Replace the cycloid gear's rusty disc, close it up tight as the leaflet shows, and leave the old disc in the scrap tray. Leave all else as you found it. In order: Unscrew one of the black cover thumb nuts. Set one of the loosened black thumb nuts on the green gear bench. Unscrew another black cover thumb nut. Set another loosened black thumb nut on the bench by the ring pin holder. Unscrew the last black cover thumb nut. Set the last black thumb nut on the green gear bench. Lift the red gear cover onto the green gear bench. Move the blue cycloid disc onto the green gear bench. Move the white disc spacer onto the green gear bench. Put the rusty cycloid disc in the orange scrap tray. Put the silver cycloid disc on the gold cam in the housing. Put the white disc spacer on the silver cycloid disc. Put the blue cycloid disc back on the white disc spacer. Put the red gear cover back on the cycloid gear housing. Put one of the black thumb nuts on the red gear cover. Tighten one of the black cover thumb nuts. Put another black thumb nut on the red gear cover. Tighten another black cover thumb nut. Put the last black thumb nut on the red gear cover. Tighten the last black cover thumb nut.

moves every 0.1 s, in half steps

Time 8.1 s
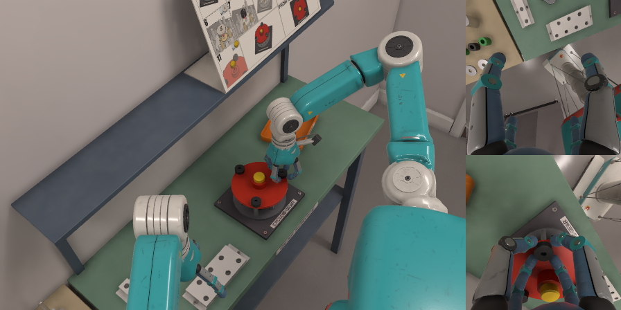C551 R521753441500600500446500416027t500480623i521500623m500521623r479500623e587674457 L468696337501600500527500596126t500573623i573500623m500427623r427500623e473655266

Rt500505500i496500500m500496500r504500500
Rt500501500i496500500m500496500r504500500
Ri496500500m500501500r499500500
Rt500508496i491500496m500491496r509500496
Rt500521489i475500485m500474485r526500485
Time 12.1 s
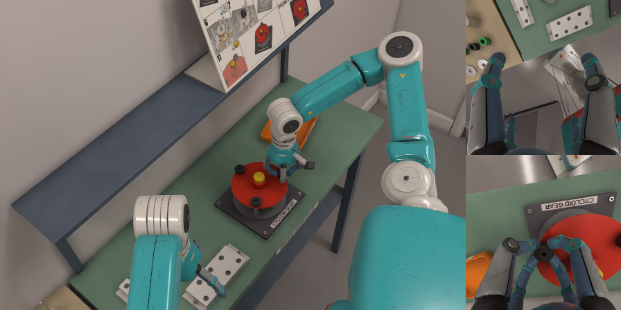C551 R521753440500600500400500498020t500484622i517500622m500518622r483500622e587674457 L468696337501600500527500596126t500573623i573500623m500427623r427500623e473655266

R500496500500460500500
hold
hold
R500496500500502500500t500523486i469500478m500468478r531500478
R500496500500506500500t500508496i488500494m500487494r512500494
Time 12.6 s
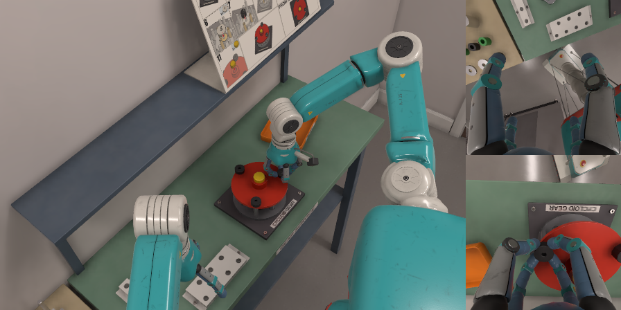C551 R521753440500600500401500489020t500484622i517500622m500518622r483500622e587675457 L468696337501600500527500596126t500573623i573500623m500427623r427500623e473655266

R500496500500516500500t500499500i501500500m500501500r499500500
R500496500500532500500t500498500i502500500m500502500r498500500
R500498500500564500500t500498500i502500500m500503500r497500500
R500498500500592500500t500498500i502500500m500503500r497500500
R501498499501602499500t500498499e499494499
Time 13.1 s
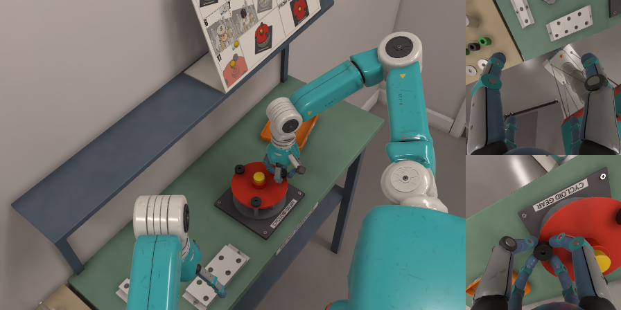C551 R521753440500600500410500544028t500480623i520500623m500522623r479500622e587675457 L468696337501600500527500596126t500573623i573500623m500427623r427500623e473655266

R503498500501606499500m500501500r499500500
R500496500501606501500t500498500i501500500
R503498500500608500500i502500500r499500500
R503498500500608500500t500498500m500501500
R501498499500606500500i502500500
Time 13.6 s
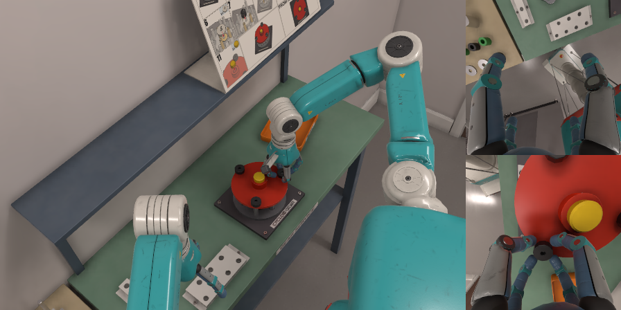C551 R521753441500600500490500599032t500477623i522500623m500523623r477500623e587674457 L468696337501600500527500596126t500573623i573500623m500427623r427500623e473655266

R501498499501606499500t500499500r499500500
R503498500501606499500
R501498501501606501500r499500501
R500496500501608501500
R501496499500606500500
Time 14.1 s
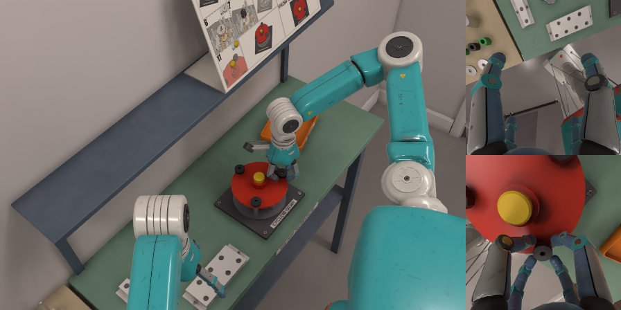C551 R521753441500600500579500561033t500477623i523500623m500523623r476500623e587674457 L468696337501600500527500596126t500573623i573500623m500427623r427500623e473655266

R501498499500606500500e496494499
R501498499500606500500
R501496499500606500500
R503498500501606499500
R501498501501606499500
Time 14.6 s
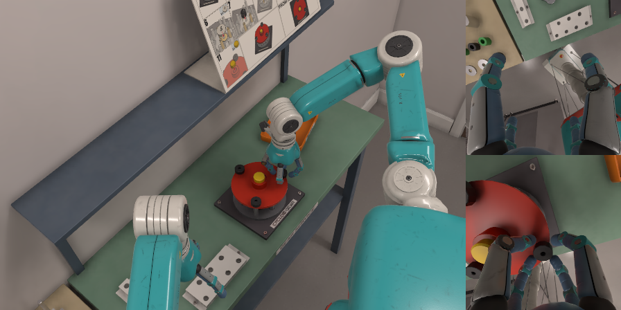C551 R521753441500600500594500466033t500477623i523500623m500523623r476500624e587674457 L468696337501600500527500596126t500573623i573500623m500427623r427500623e473655266

R500498500500606500500
R501498499500606500500
R501498499500608500500
R501496499501608499500
R500496500501606499500
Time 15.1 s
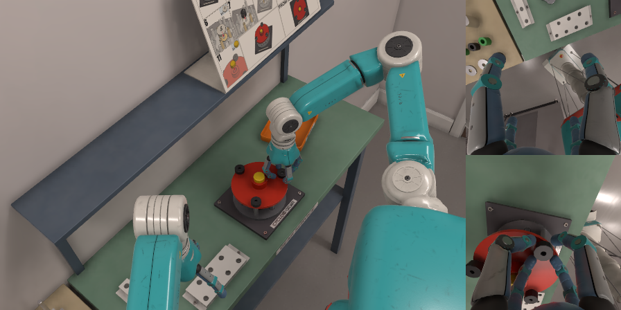C551 R521753440500600500520500402033t500477623i523500623m500523623r476500624e587674457 L468696337501600500527500596126t500573623i573500623m500427623r427500623e473655266

R500498500500606500500
R503498500500606500500
R503496500501606499500
R501496499501606499500e496494499
R500498500500598500500
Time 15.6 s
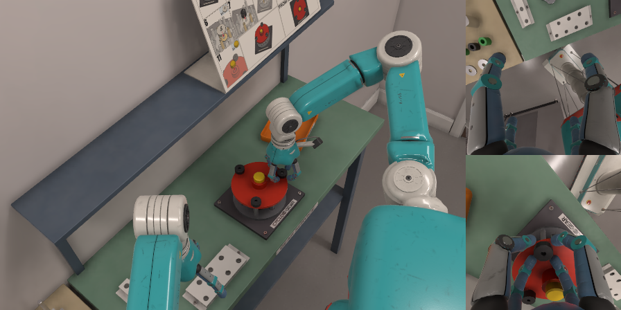C551 R521753440501600500435500424033t500477623i523500623m500523623r476500624e587674457 L468696337501600500527500596126t500573623i573500623m500427623r427500623e473655266

R500498500501562501500
hold
hold
hold
Rt500504500i496500500m500496500r506500499
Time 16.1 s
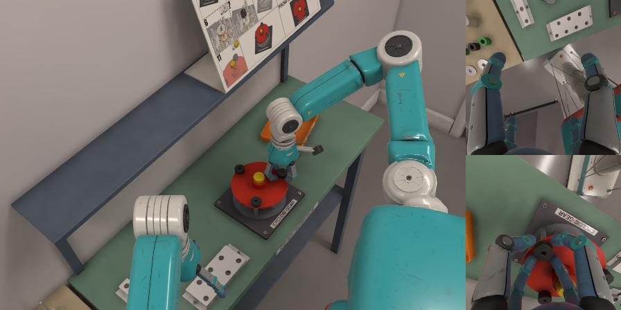C551 R521753440500600500417500444033t500477623i523500623m500523623r476500624e587674457 L468696337501600500527500596126t500573623i573500623m500427623r427500623e473655266

hold
R501498499500496500500t500504501r506500500
R501498499500494500500t500504500i496500500m500496500r505500500
R501496499500488500500t500503500i496500500m500496500r499500500
R501496499500476500500t500500499i501500500
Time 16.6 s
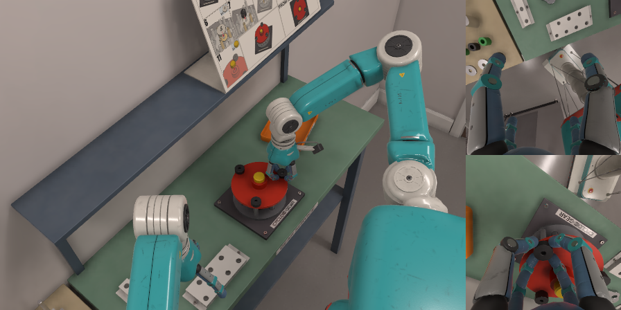C551 R521753440500600500422500438024t500481624i519500623m500519623r481500624e587674457 L468696337501600500527500596126t500573623i573500623m500427623r427500623e473655266

R500498500500444500500t500505498i495500498m500496498r507500497
R501498501499410501500t500511495i487500494m500488494r516500493
R501498501499396501500t500513494i484500492m500485492r519500491
R501496499500394500500i484500492r517500492
R501496499500394500500
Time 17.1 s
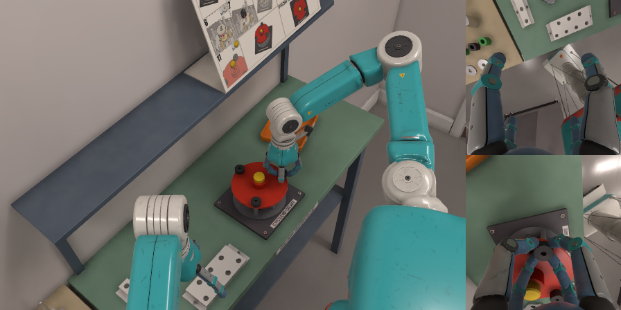C551 R521753440500600500497500400022t500482623i518500622m500518622r483500623e587674457 L468696337501600500527500596126t500573623i573500623m500427623r427500623e473655266

R500496500500392500500t500511495
R501496501500392500500
R501496501499392501500
R500496500499394501500
R500496500500392500500t500512494i483500491m500483491r518500491
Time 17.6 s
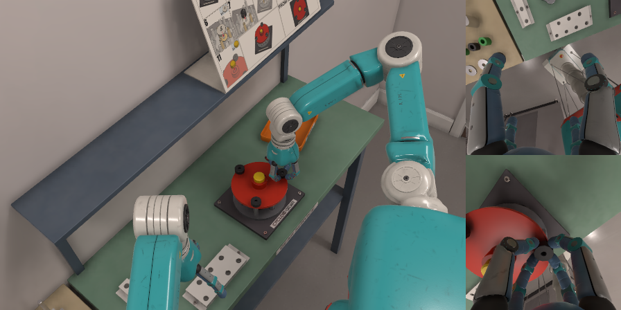C551 R521753440500600500583500445022t500482623i518500622m500518622r483500623e587674457 L468696337501600500527500596126t500573623i573500623m500427623r427500623e473655266

R500496500500392500500t500514493i481500489m500481489r520500489e496496499
R500496500499392501500t500515493i480500489m500480489r521500489
R500496500499392501500t500515492i479500489m500479488r522500488
R500496500499394501500
R500496500500394500500
